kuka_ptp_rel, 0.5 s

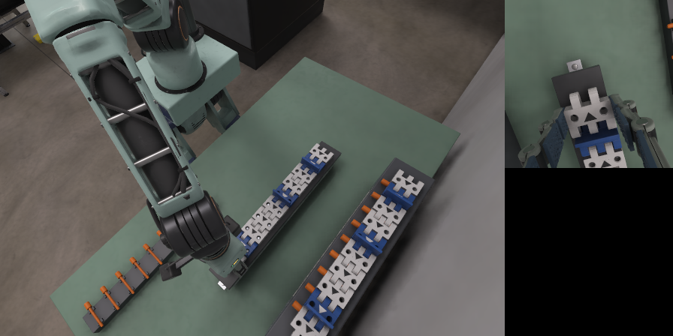R joints 46 37 18 100 -16 45 69, 459 -268 100, 0 0 -100, -100 -1 0, 55. Torso joints 380. Base. Camera 598 -273 708, -36 30 -88, 74 66 -8

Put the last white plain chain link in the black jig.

PTP_REL {A1 -0.48, A2 1.00, A3 -0.56, A4 0.54, A5 -0.35, A6 -1.60, A7 0.39}
GRIP(44.0)
